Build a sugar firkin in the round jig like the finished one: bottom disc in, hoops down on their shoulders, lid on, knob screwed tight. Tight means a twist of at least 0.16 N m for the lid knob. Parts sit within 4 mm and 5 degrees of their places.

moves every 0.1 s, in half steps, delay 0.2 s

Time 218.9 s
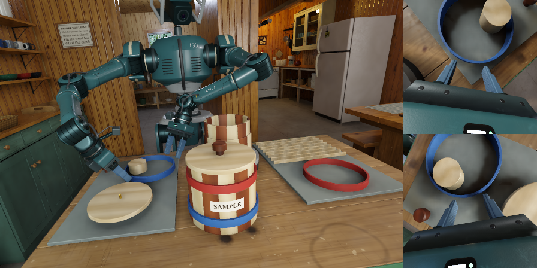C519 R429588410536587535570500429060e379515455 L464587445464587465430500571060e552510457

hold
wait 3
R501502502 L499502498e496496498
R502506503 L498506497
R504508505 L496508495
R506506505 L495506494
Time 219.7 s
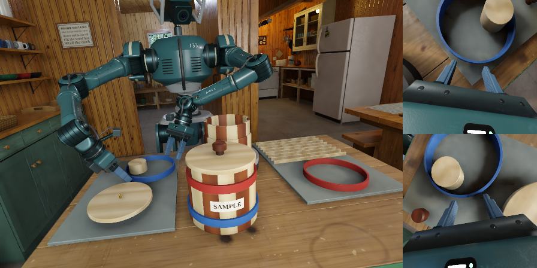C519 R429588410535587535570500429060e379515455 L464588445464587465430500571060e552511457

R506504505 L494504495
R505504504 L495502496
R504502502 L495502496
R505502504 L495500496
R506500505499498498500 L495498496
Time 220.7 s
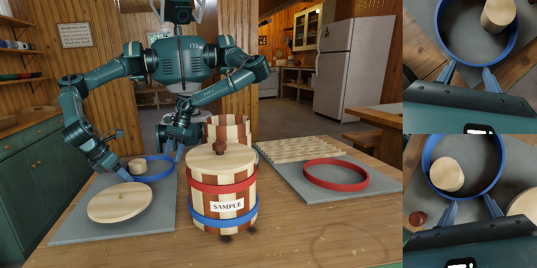C519 R430590411535587534570500429060e379516455 L462590443465587465430500571061e550512456

hold
R509496506 L495494494
R507492507 L494490492
R507488507 L494484492
R507486507503500498500e499488498 L494480492
R509480506503502498500 L494476492
R510472507 L494468492497502502500
R509458509 L494454492
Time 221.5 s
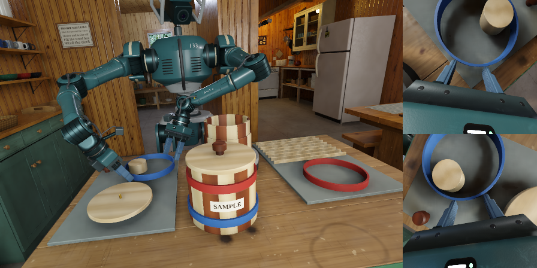C519 R430588411535587534570500429060e378514455 L462588443465587466430500571061e550510456

R509442509502502499500 L494440492497504502500e504454495
R507434510 L493432490
R507434510502502496500 L493432493498504501500
R507434510 L493432493
R509434509503502498500 L493432493498504504500
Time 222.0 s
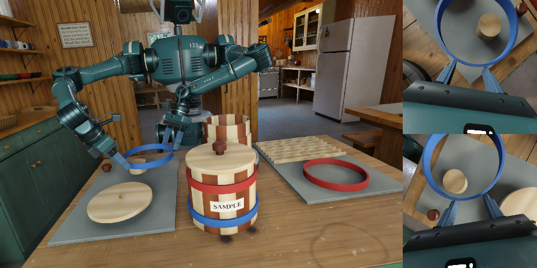C519 R429574412535588533569500427060e373507457 L462574443465587466431500572061e552499455

R509434509503502498500 L494430492
R511434509502502496500 L497430492497504502500e509452506
R516434508502504496500 L500430490497506502500
R522434506503506498500 L507430490498506504500
R534438510503506498500 L522436489498508504500
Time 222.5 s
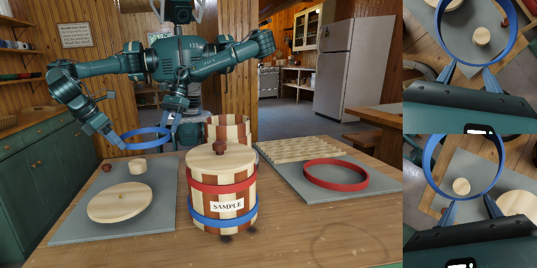C519 R429559412536588532567500426060e370501458 L463558443464587467432500574061e554489456

R545446514502508496500 L536444491497510502500
R553458516502510496500 L547456490497512502500e562474532
R561470516502512496500 L555468487498514504500
R568480515503512498500 L561480486498514504500
R572488517503512498500 L562488487497514502500
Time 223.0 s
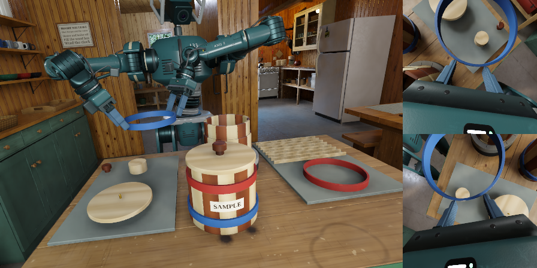C519 R436544414538588529561500421060e370496458 L471544442462587470438500578061e566480462

R572492517502510496500 L563492489497514502500
R572496517502510496500e521494485 L563494489497514502500e560506548
R574498518502512496500 L563496489498512501500
R574498518502512496500 L563498489498512501500
R574500518502510496500 L563500489498512504500
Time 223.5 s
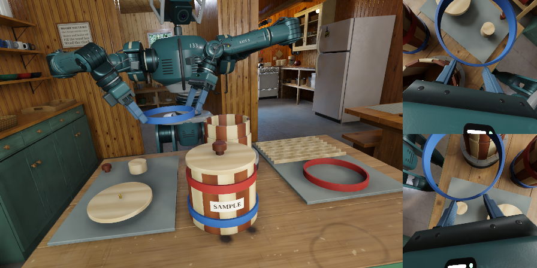C519 R451541416541588525552500414060e374494455 L490541440458587475448500585061e584481474

R573500516502510496500 L563498489498512504500
R573500519502512496500 L563498492497512502500
R573498519502512496500 L560498491497512502500e532510548
R572498517502510496500 L560498491497512502500
R572498517502510496500 L561496488498514501500
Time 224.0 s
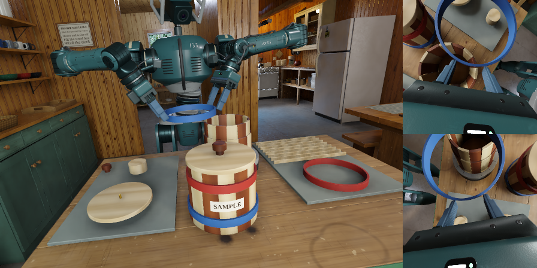C519 R467542419544588520541500409060e381493451 L509541438455587480458499591061e597486488

R574498518502510496500 L562500490498514501500
R576498519500512497500 L560500491497512502500
R573498519500510497500 L557500493498510504500
R569498517501510494500 L551498493500510503500e512502526
R557498513502508496500 L541500492498510501500
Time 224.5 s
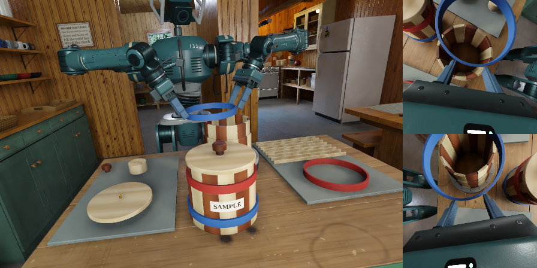C519 R485542423546588514529500404060e393492446 L529541436453587485470500595061e604490502

R544500510502504496500 L527502493
R533504508502502496500 L513510498498504501500
R525510507 L504514499
R516510506 L496514498
R511508505499500496500 L492510499
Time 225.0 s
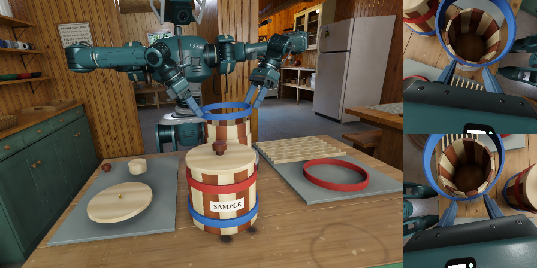C519 R495543424547588512524500403060e399492444 L539542435453587488476500597061e606490505

hold
L490502500
hold
hold
hold
R511502505 L490502500498500504500
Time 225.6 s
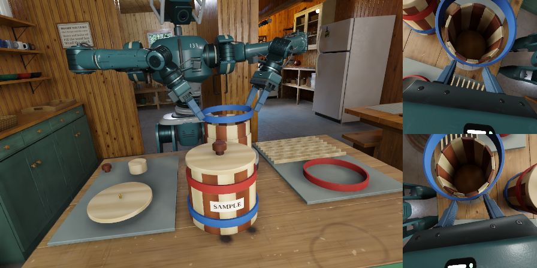C519 R495545424547587511523500403060e398492444 L539544435453587488476500597061e606491505

R512504503 L489508498
R512510503500498500500 L489514498499502506500
R512514503 L487516499
R512518503500500497500 L487520499
R512518506 L487522499
R512520506 L487522499
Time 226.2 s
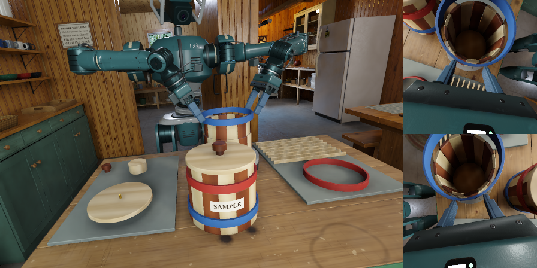C519 R495547424546588511524500403060e399493444 L539546435452587488476500597061e606492505

R512522503 L487522499
R512522503 L488522497
R512520503 L488520497
R514518505 L487520499
R512516506 L488520501
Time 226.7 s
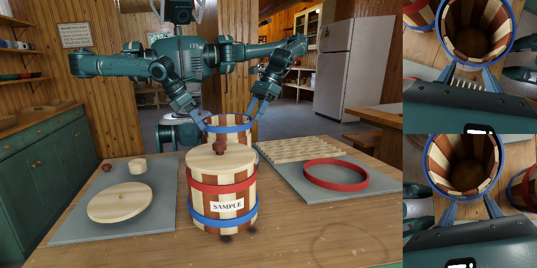C519 R495553424546588511523500403060e399496444 L539553435452587488476500597061e606494504

R515512507 L488516501
R514508505 L487510499
L487504499
hold
hold
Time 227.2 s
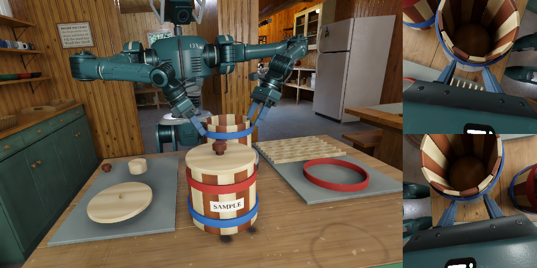C519 R495557424546588511523500403060e400498444 L539557435452587488476500597061e606495504

hold
R514498505
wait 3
R515498507 L488500501497500502500
R515500507 L487502499
L487502499
R514502505 L487502499
R514502505 L487504499
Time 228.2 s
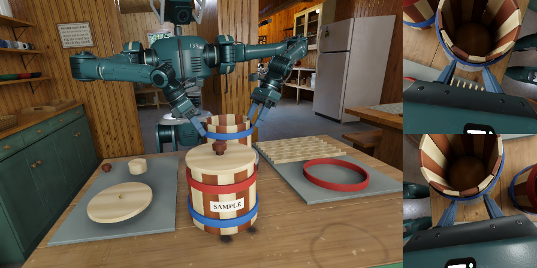C519 R495558424546588511523500403061e400498444 L539558435452587487475501597061e606495504

R512502506
R512502506 L487502499
R512504506 L486502498
R514504505499498496500 L486502498
R514502505 L487502499
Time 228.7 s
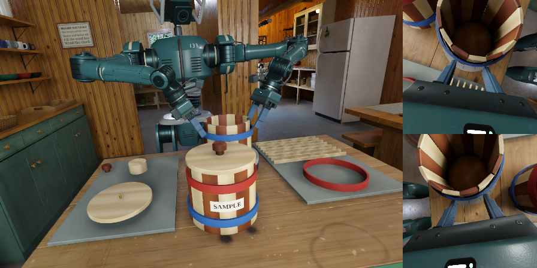C519 R495559424546588511523500403060e400499444 L539559435452587487475501597061e606496504

R514500505 L487502499
R512500506501500494500 L487502499
R512500506
hold
R514498505
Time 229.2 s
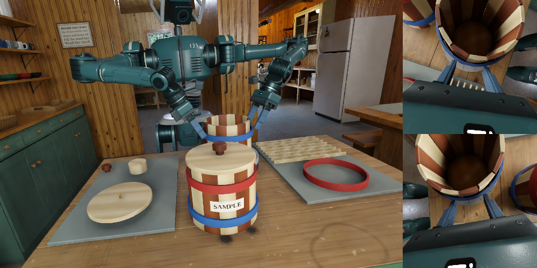C519 R495560424547588511523499403060e400499444 L539560435452587487475501597061e606496504

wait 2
R514500505 L487500499
R514502505 L487504499
R514504505499498496500 L487508499
R514506505 L489510498497502502500
R514512505 L489512498e497498492
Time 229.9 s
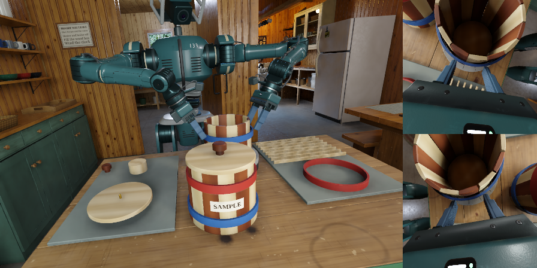C519 R495561424547588510523499403060e400500444 L539561435452587487475501597061e606496504

R512514506 L487514499
R511516505499500496500 L487516499
R514518505 L489518498
R515518504 L489518498
R515518504 L489520498
